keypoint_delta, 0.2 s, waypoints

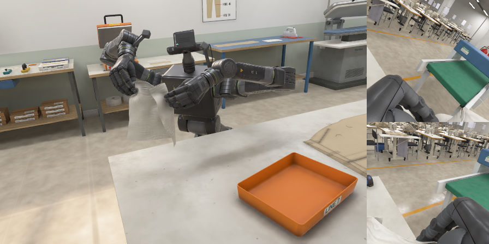R -190 254 901, 34 87 -36, -50 -16 -85, 0, tips 15 41 125, 23 48 125, 6 48 126, -13 47 122, -28 49 109. L -68 273 855, -92 39 10, 10 -1 99, 0, tips 14 -32 123, 20 -44 123, 6 -46 125, -13 -47 122, -27 -49 110. Camera 1407, -2 39 92, 100 6 0

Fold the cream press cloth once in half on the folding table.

R509464502451522526453522525t505531485i496485493m499490495l500500500 L469524498505492533499492534t504474489i499513493m499508496r500499500l500500500
